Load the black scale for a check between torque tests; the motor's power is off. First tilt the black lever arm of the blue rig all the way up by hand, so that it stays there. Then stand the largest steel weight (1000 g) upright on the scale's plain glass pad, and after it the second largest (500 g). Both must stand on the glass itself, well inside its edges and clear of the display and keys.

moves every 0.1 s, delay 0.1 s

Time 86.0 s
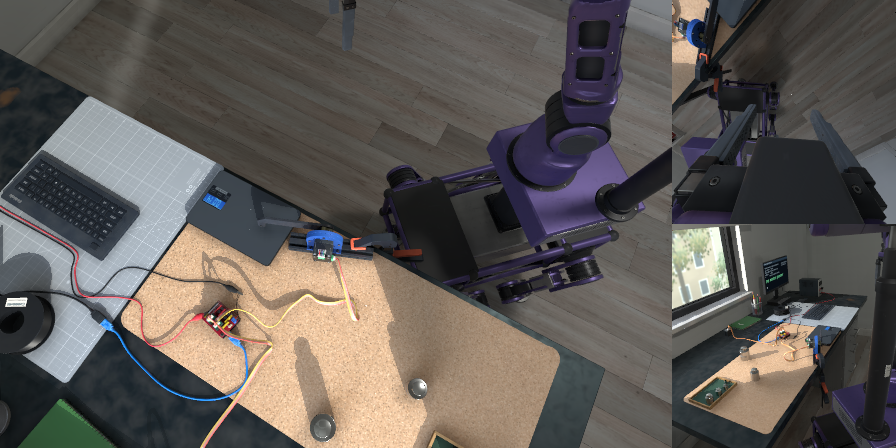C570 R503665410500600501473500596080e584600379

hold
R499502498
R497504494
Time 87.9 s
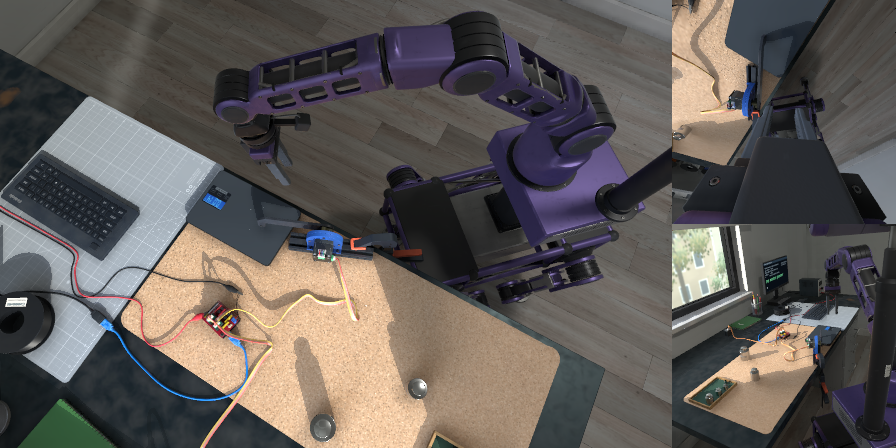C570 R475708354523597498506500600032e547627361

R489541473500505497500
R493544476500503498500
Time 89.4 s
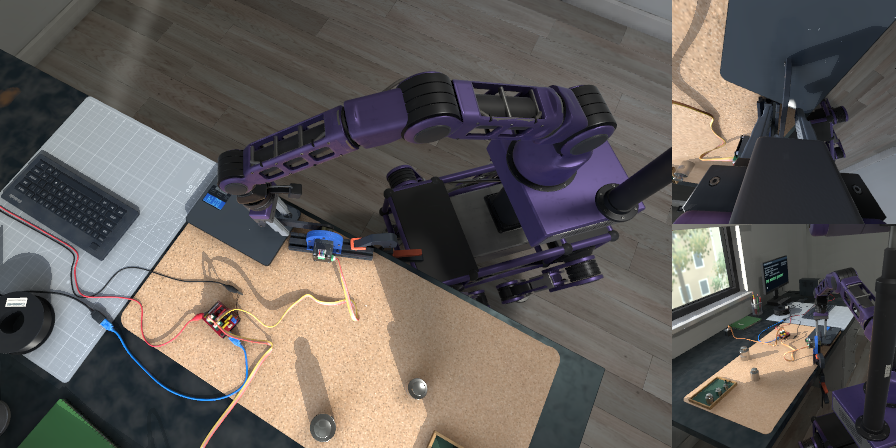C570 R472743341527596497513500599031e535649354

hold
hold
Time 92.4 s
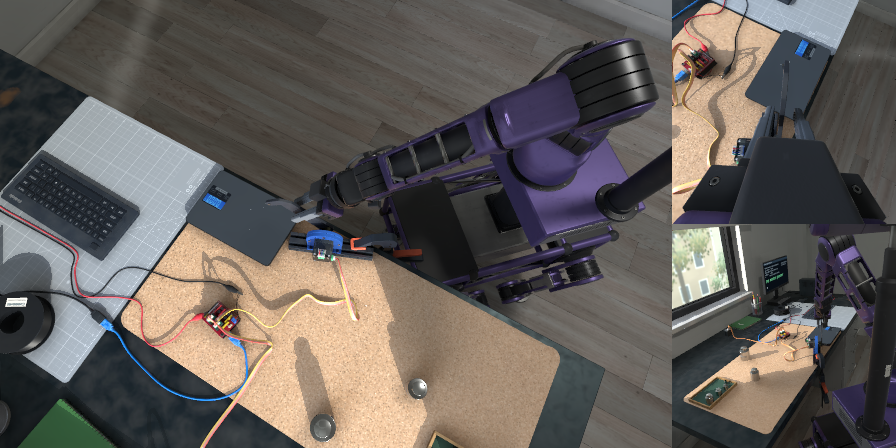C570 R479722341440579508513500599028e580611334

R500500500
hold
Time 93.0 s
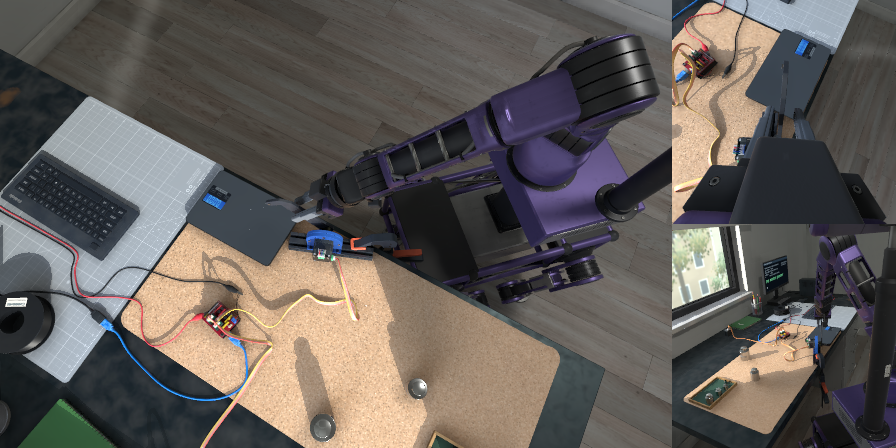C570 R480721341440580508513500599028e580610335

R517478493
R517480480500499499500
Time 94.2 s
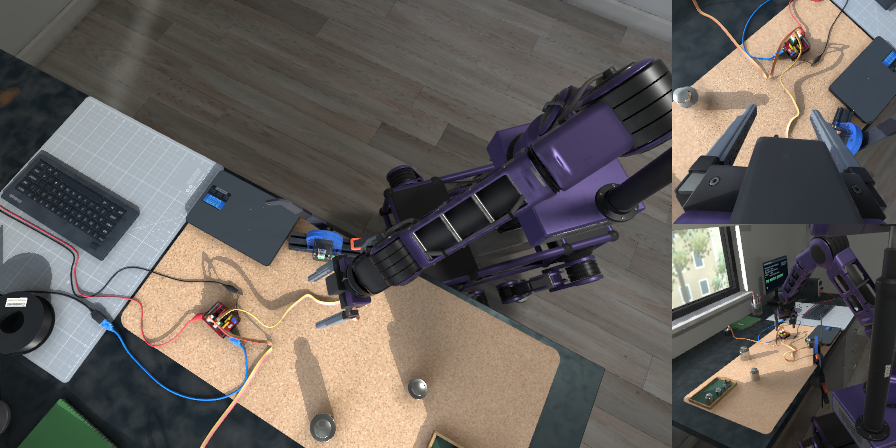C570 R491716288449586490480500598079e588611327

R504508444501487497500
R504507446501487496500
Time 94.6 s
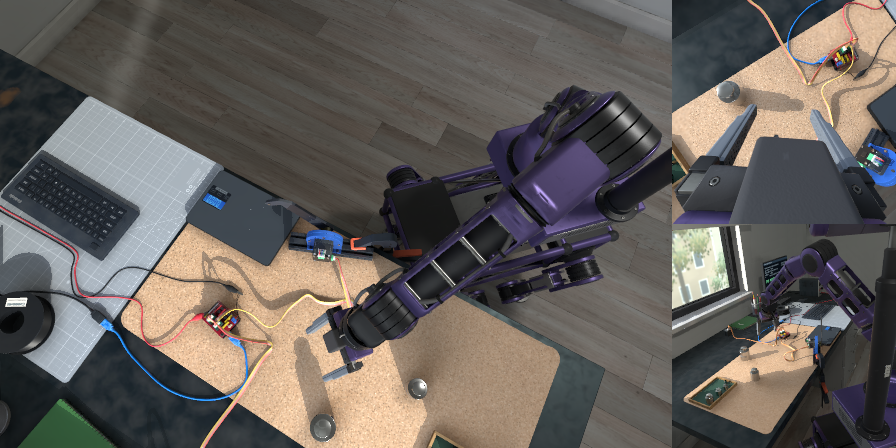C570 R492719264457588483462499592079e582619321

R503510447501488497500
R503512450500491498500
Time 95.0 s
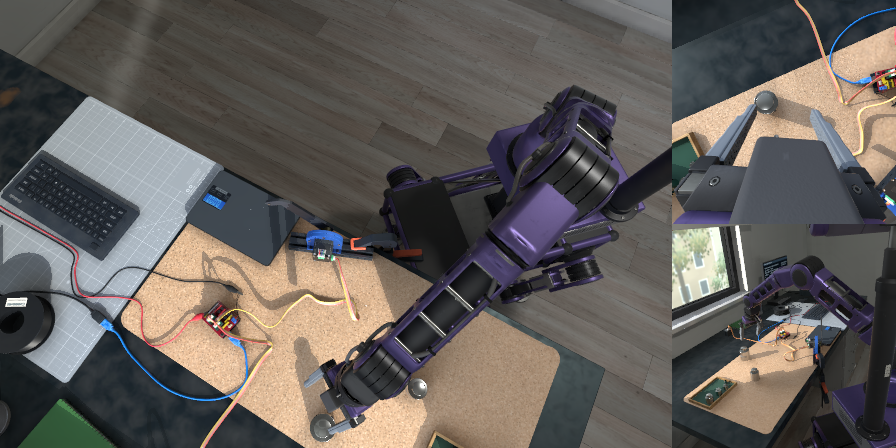C570 R493724241463590478448500586079e575631313

R501518478
R501514488
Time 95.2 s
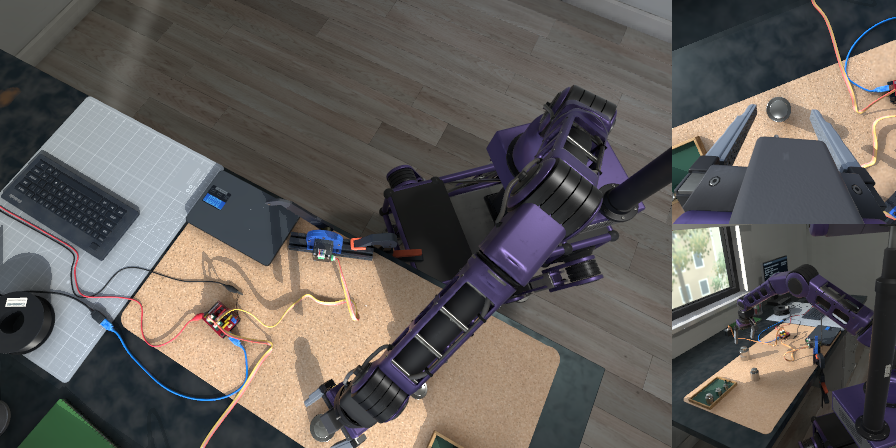C570 R493727235465591478446500584079e573637309

R500510496
R500505500
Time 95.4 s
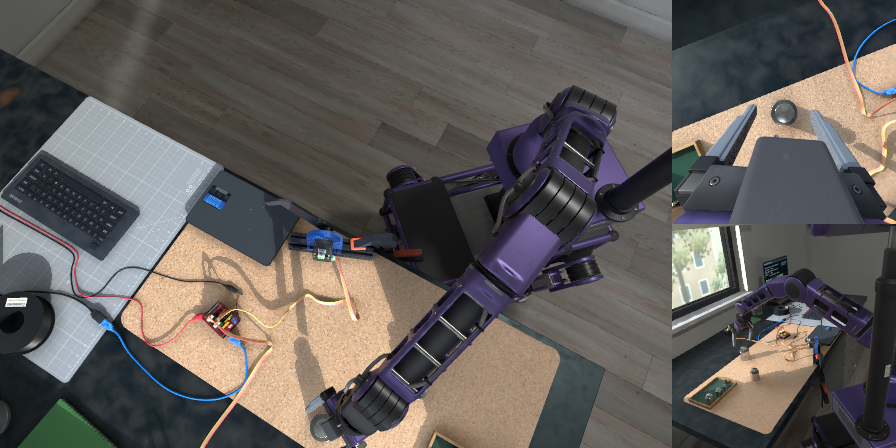C570 R494730233464591477446500584079e572641307

R500502500
hold
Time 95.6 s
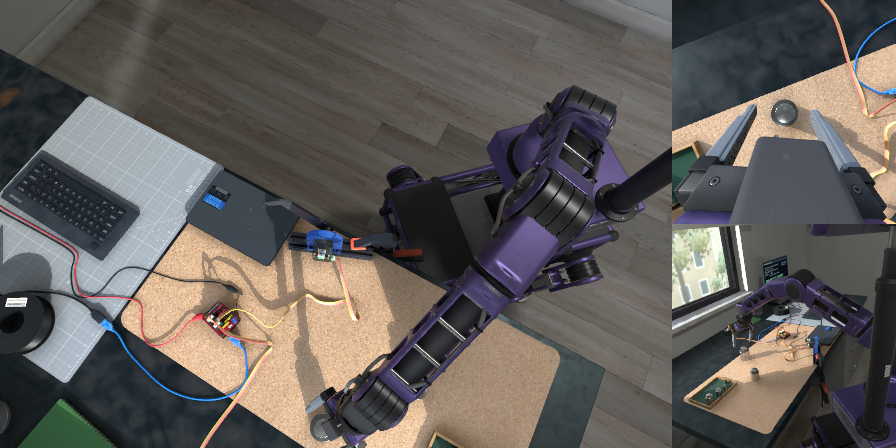C570 R494731233464591477446500584079e572641306

hold
R499503501
R498508502
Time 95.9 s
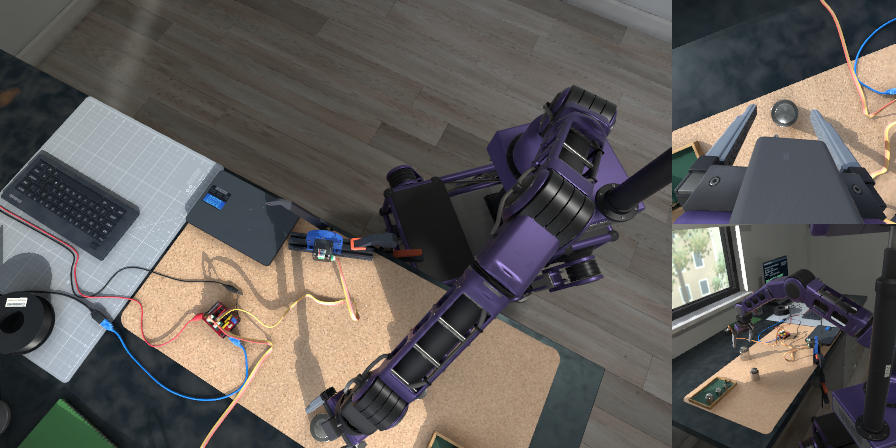C570 R494731233464591477446500584079e572641306

R497517503
R498524502
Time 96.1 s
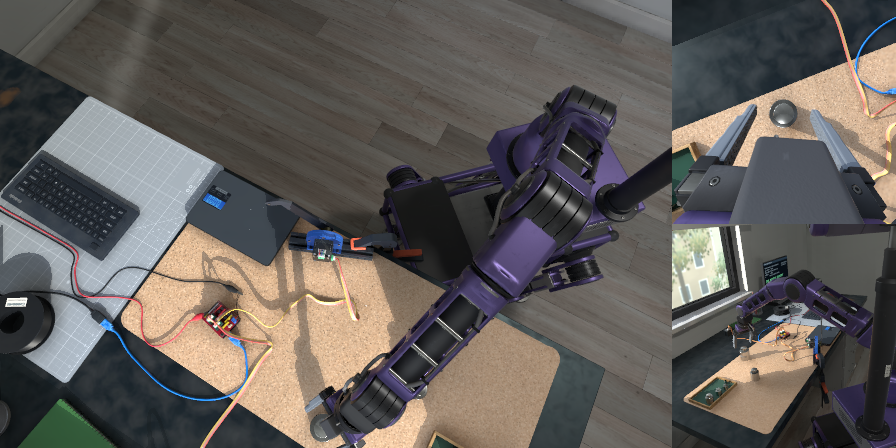C570 R493734233464591477446500584079e571642306

R499529501
R500528501
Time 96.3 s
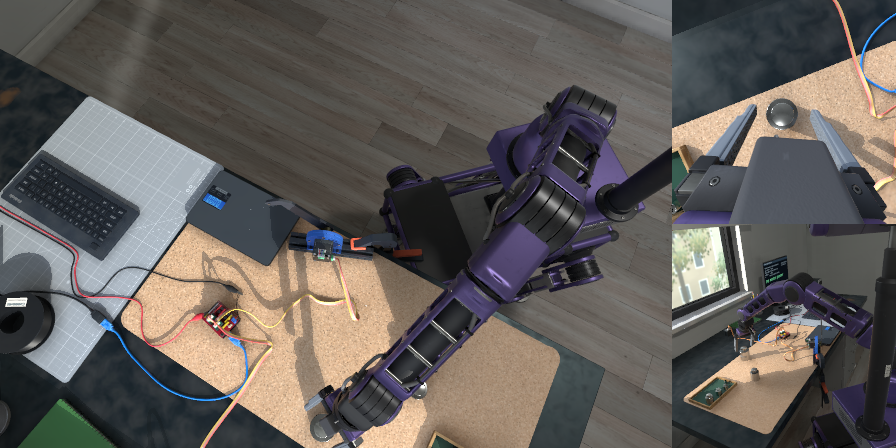C570 R493740233464591477446500584079e570644306

R500524501
R500518500
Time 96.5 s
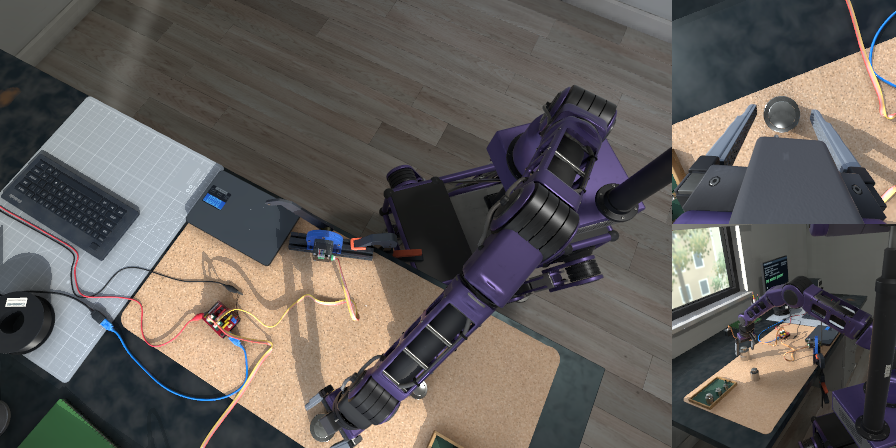C570 R493746234464591477446500584079e570647304

R500512500
R500508500
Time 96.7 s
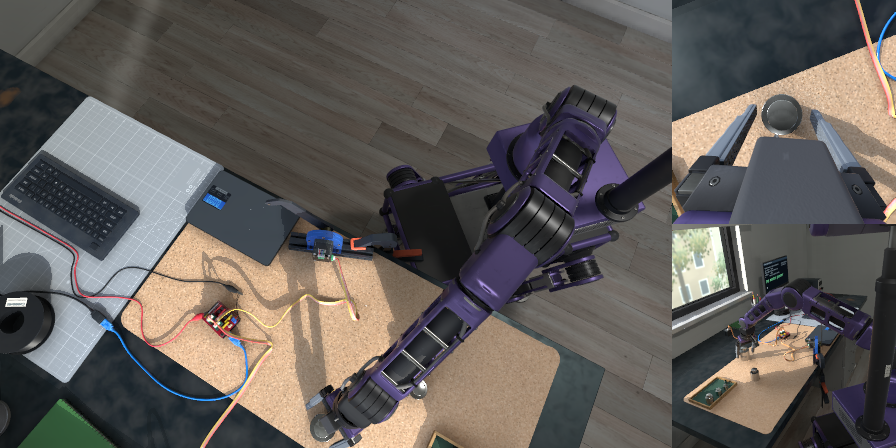C570 R493749234464591477446500584079e569650304

hold
hold
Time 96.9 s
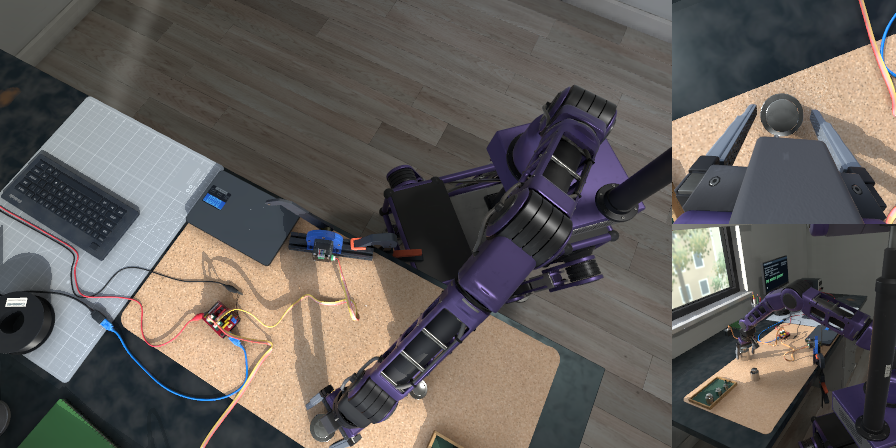C570 R493750234464591477446500584079e569651303

R500500500500500500460
R500500500500500500460
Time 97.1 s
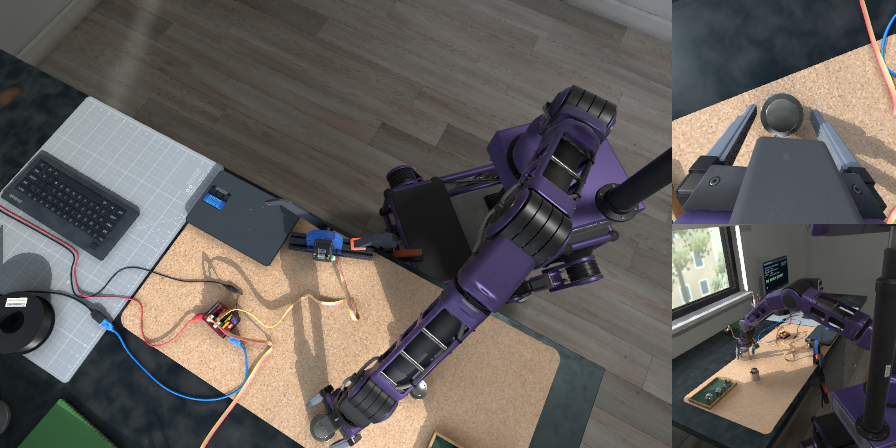C570 R493750234464591477446500584079e569651303

R500500500500500500460
R500500500500500500460
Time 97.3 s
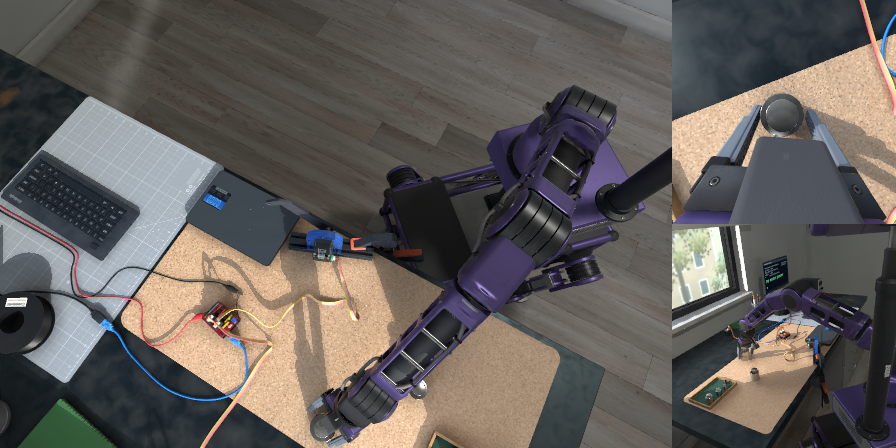C570 R493751234464591477446500584058e569651303

R499500501500500500460
R499500501500500500490
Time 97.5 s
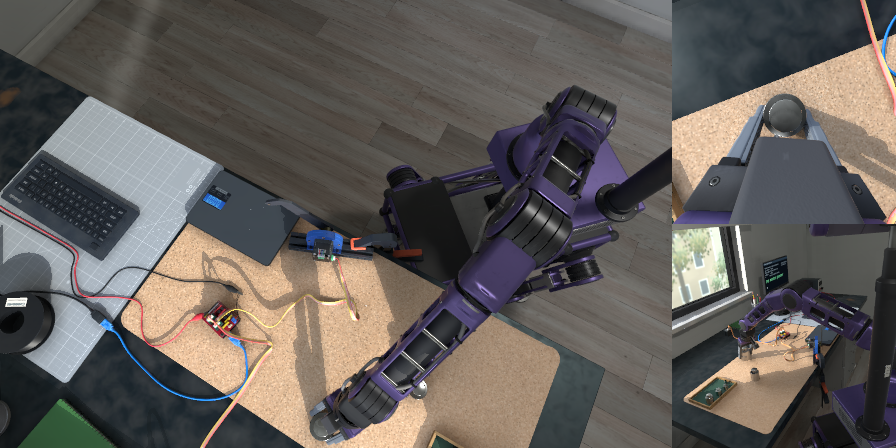C570 R493750233464591477445500584051e569651303

R499500501500500500490
R499500501500500500490
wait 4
R499496501
R499491501
R498480501
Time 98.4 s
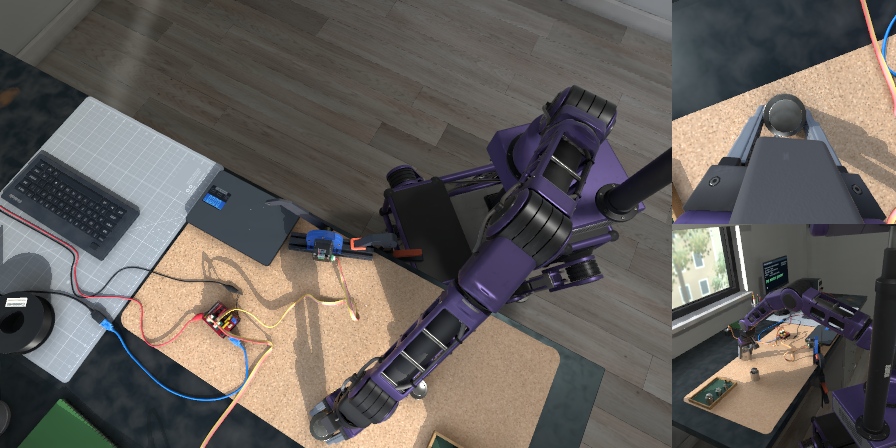C570 R493750233465591477445500584051e569650303

R497468501
R493457508
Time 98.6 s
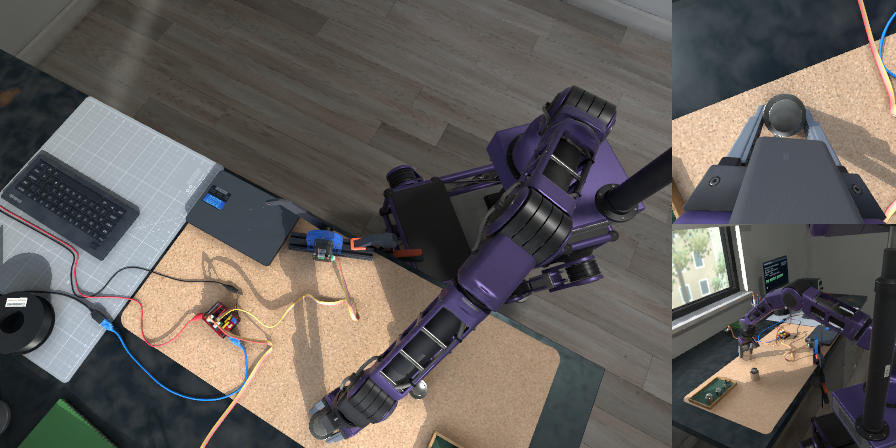C570 R492748234465591477446500584051e569649304

R487456517500498500500
R478461526500497500500
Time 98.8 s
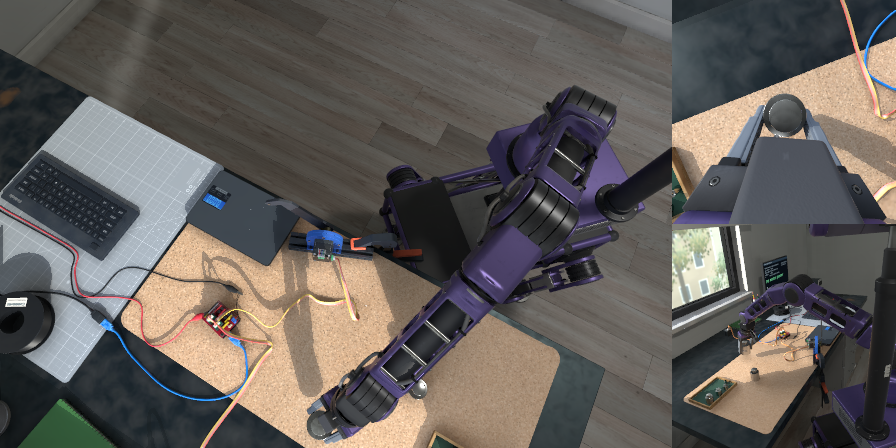C570 R491740235465591477446500584051e569644306

R472471534500496501500
R468479539499495501500
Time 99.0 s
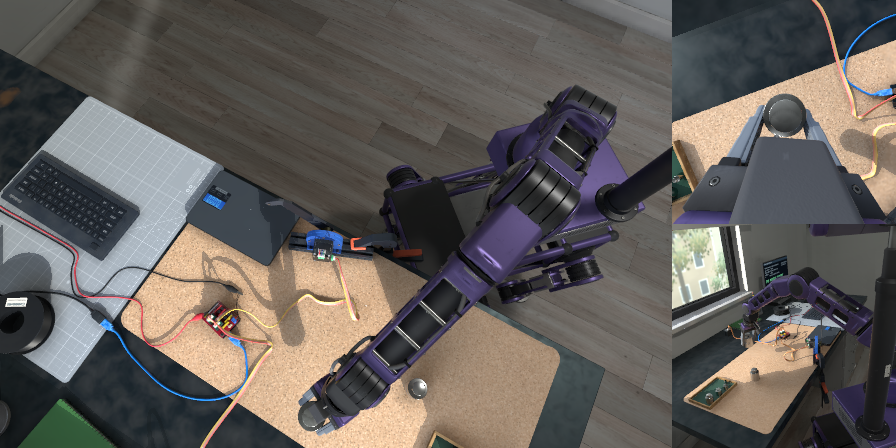C570 R487732241466591477444500583051e567640311

R467484540499495500500
R466489542500495500500
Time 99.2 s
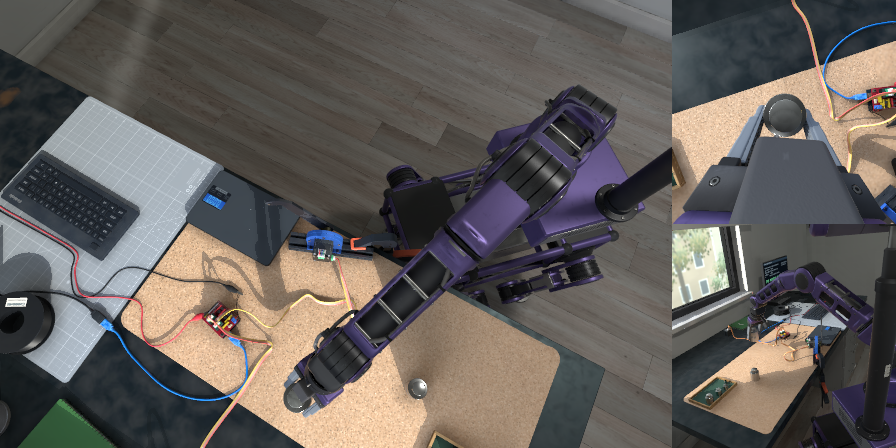C570 R480728249466591475440500580051e563636318

R467491541500494501500
R468492542500494501500
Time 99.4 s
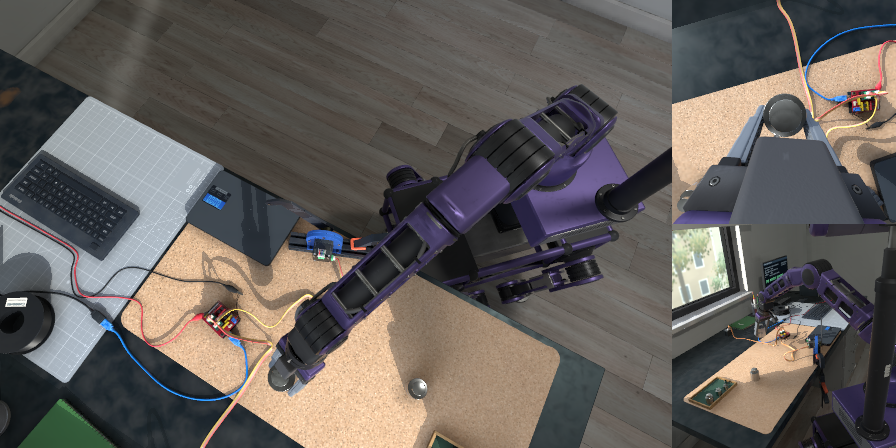C570 R473726258467591474437500578051e558635324

R469493543499494500500
R470493544499494500500
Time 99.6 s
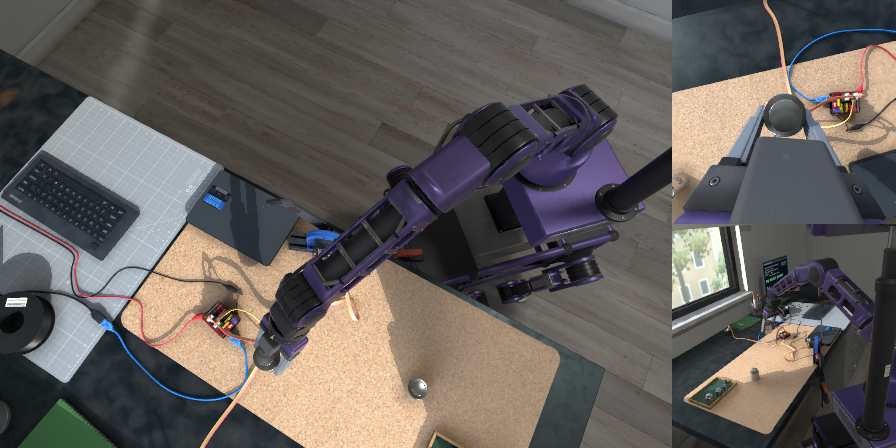C570 R466725267468591472434500575051e553635331

R471493544500494501500
R472493545500494501500
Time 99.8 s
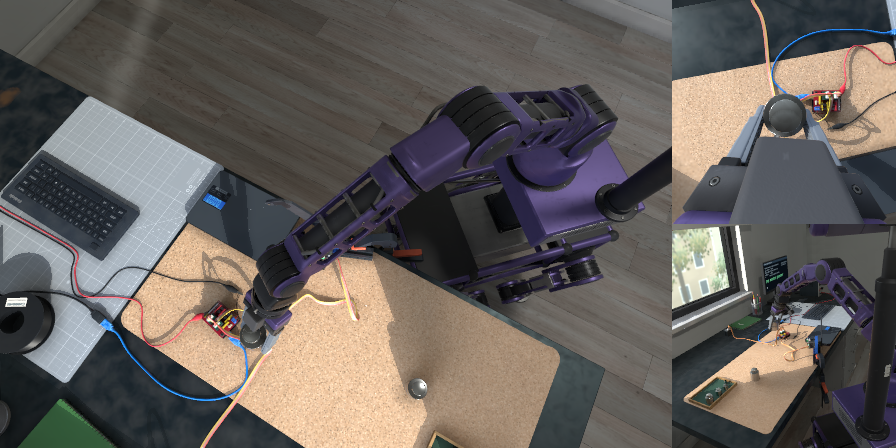C570 R459724277470591470430500572051e549636338

R473493547500494501500
R474494548500495500500
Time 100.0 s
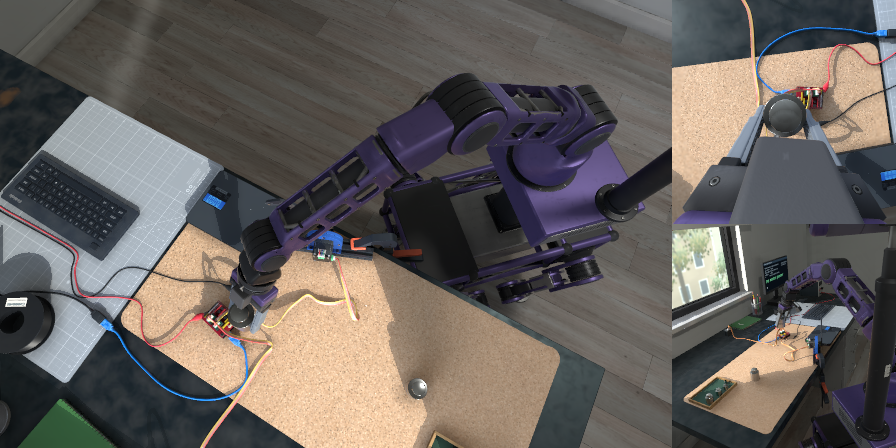C570 R453723286471591469427500568051e545637344

R478495547499495500500
R481496549499494501500
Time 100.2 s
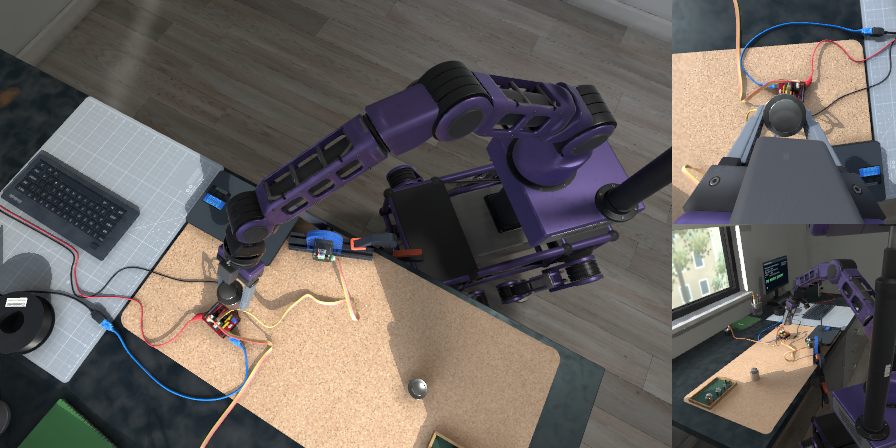C570 R447723297473591468424500565051e541639351

R484497551500494501500
R490499552500494500500
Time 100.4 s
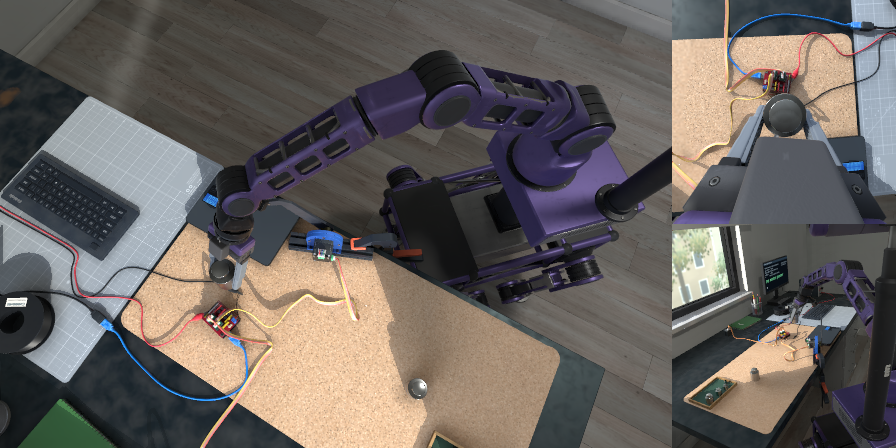C570 R443723308474591467421500562051e539641357

R496501552500494500500
R504503554500494501500
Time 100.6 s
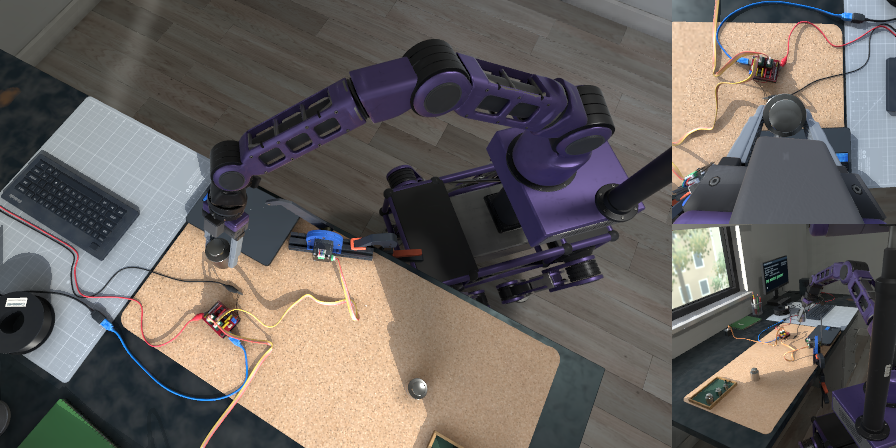C570 R441723319476591466418500558051e537642364

R511506552500495500500e505490531
R515510550499496500500e505490529
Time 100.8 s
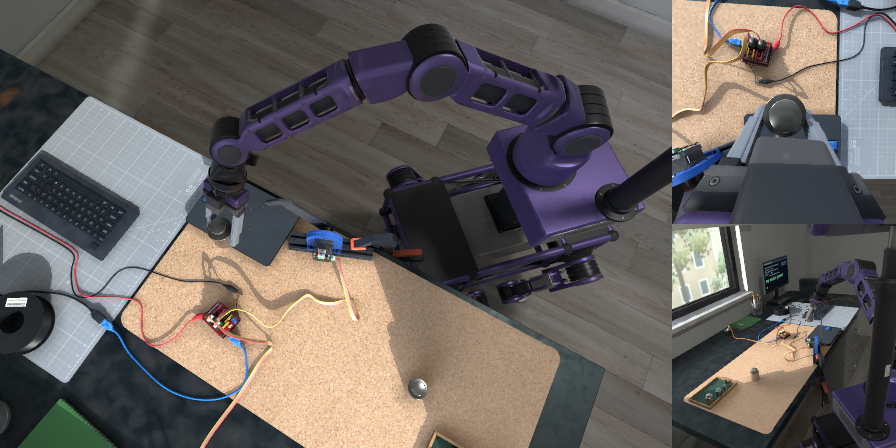C570 R441724330477591465416499554051e537641371

R514514546500496500500e505494528
R512520539
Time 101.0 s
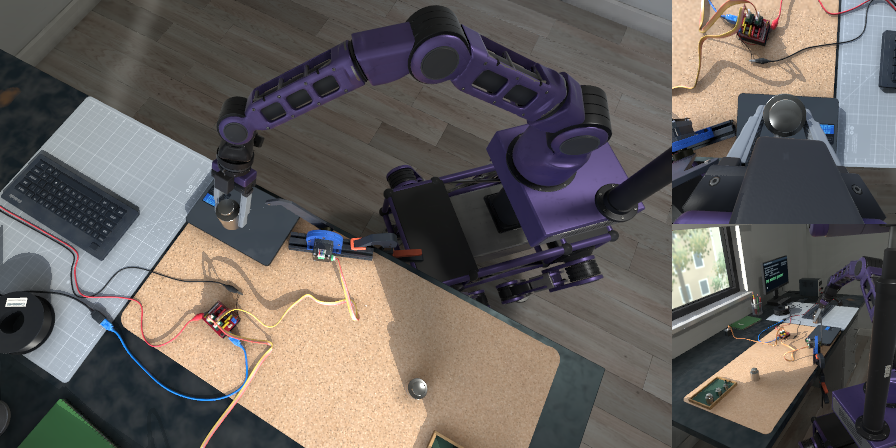C570 R444727341478591464414500551051e539639378

R509524529500499500500
R506526517
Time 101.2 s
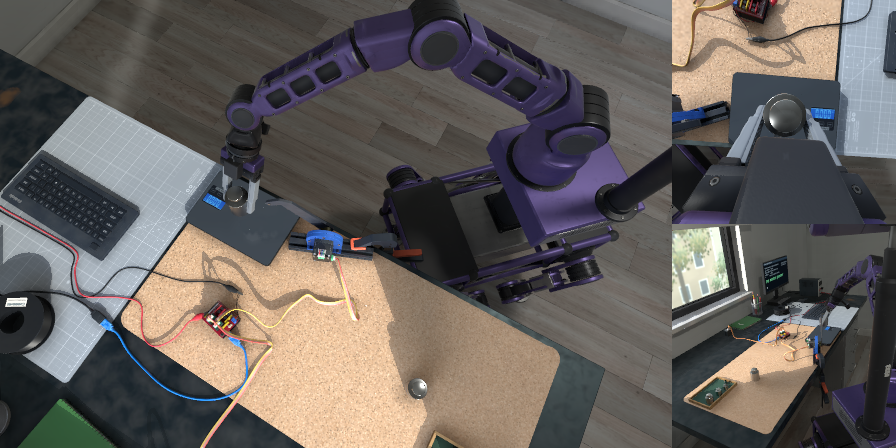C570 R447732350479591464413500549051e539639383

R503523508
R501517502
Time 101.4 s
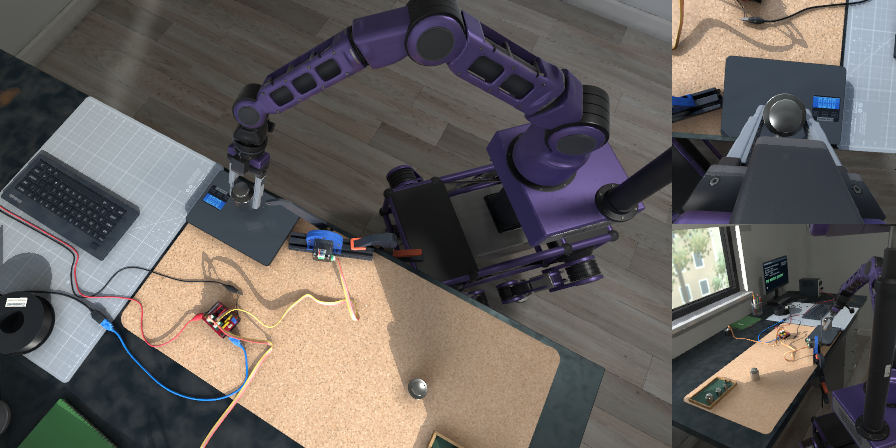C570 R448738354479591463413500549051e539641386

R501512501
R501507500
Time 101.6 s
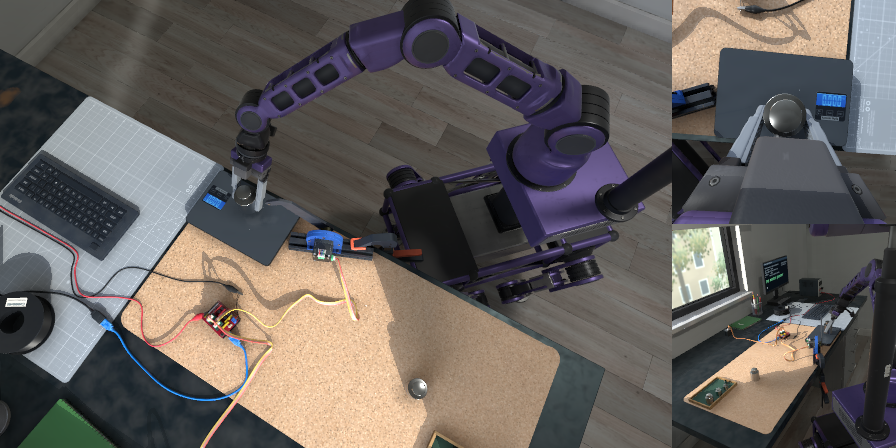C570 R448743354479591463413500549051e537643387

R501504500
hold
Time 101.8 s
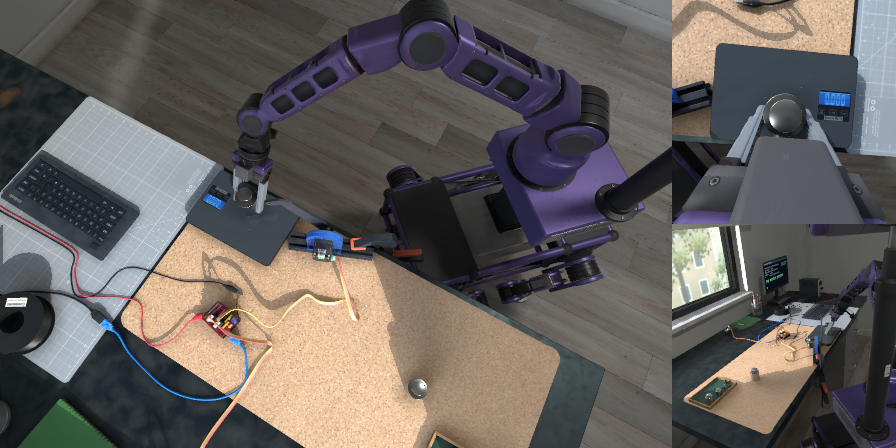C570 R448745354479591463413500549051e537645387

R500499501
hold
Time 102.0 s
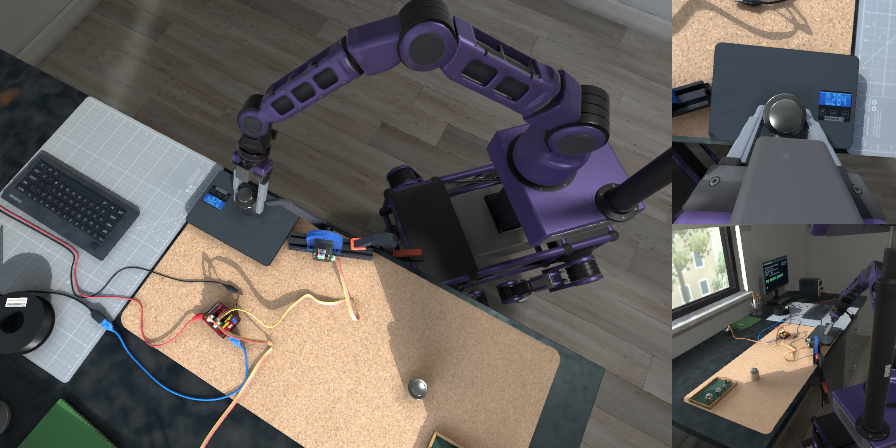C570 R448746354479591463413500549051e537645387

hold
R500501500500499500519
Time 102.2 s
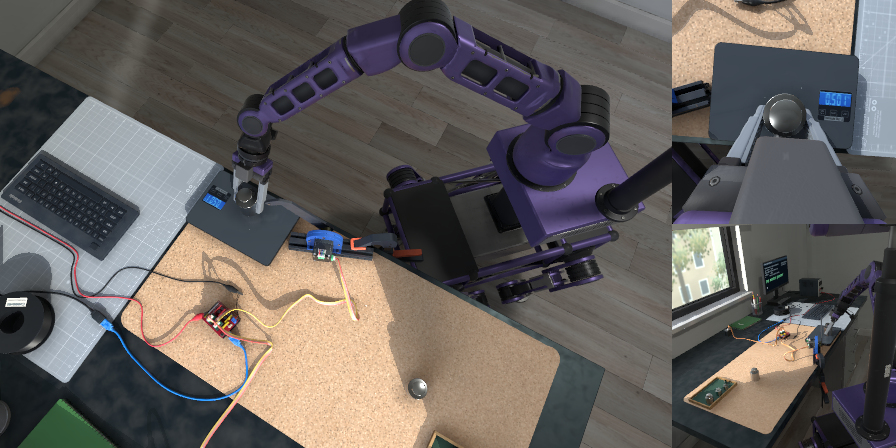C570 R448746354479591463413500549051e537645387

R500500500
hold
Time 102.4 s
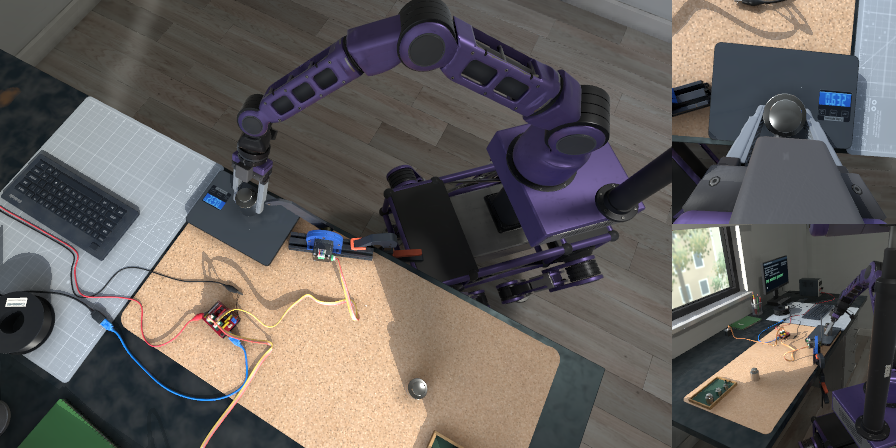C570 R448746354479591463413500549058e537645387

hold
hold
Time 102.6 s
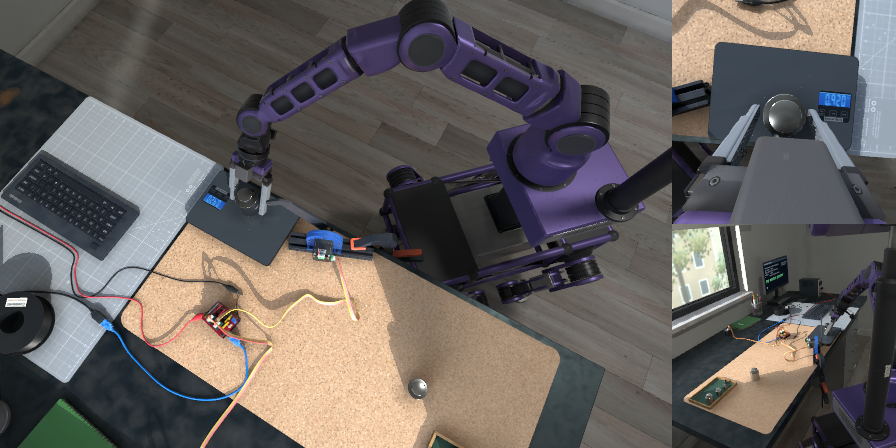C570 R448746354480591463412500548070e537645387

hold
R501495500
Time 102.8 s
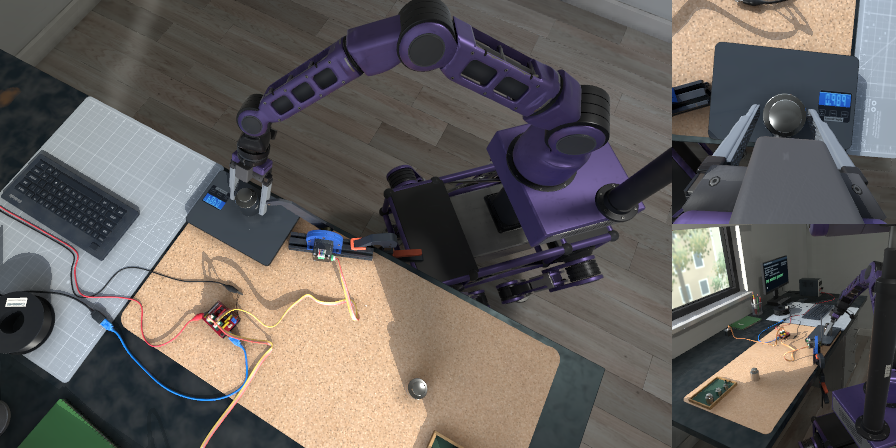C570 R448746354480591463412500548070e537645387

R500487500
R500474500
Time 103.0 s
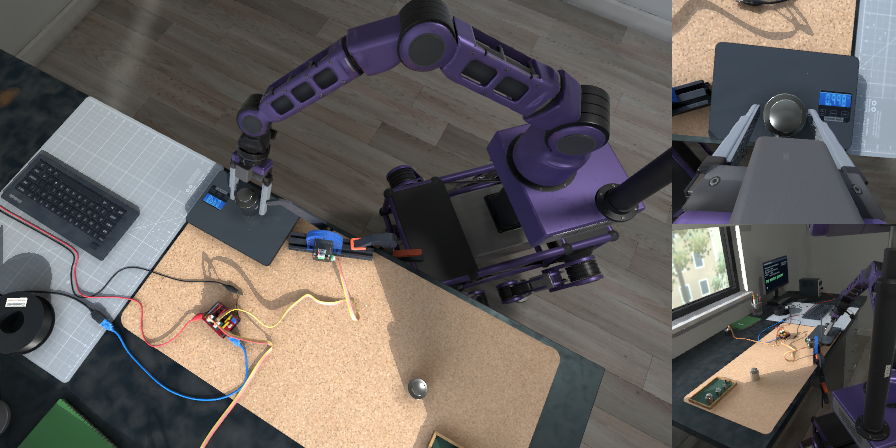C570 R448745354480591463412500548070e537645387

R499464498
R496459490
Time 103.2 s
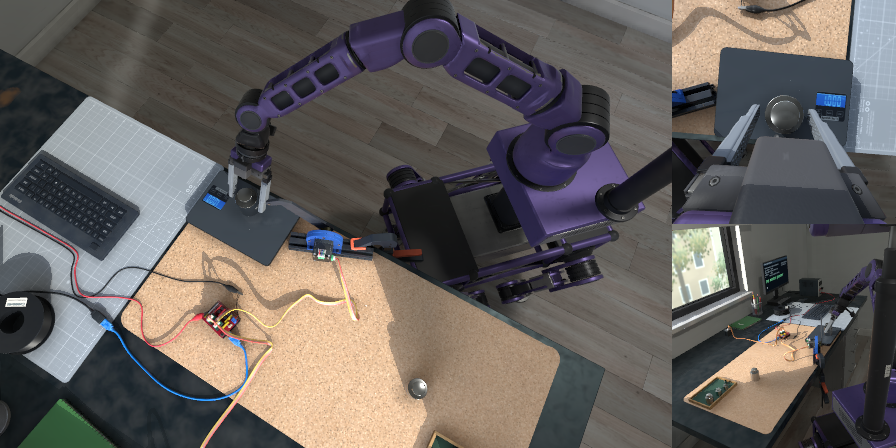C570 R448740354480591463412500548070e538642387

R493462480
R491475471
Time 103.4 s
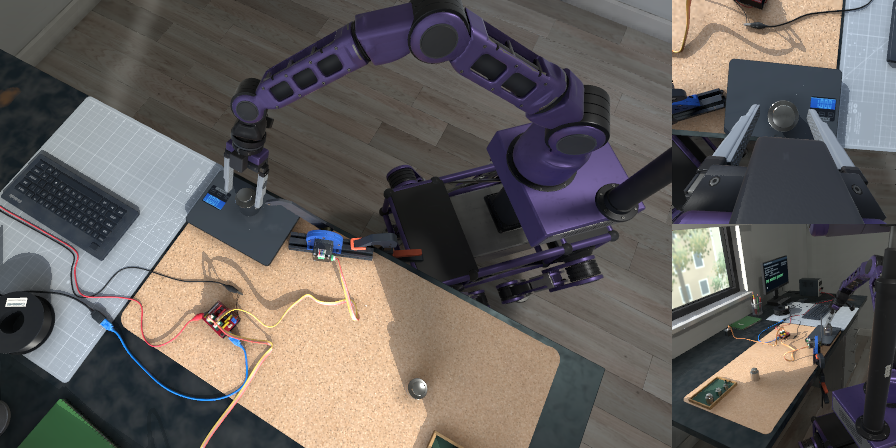C570 R447731353479591463412500548070e540638385

R491488465501501499504
R501498459
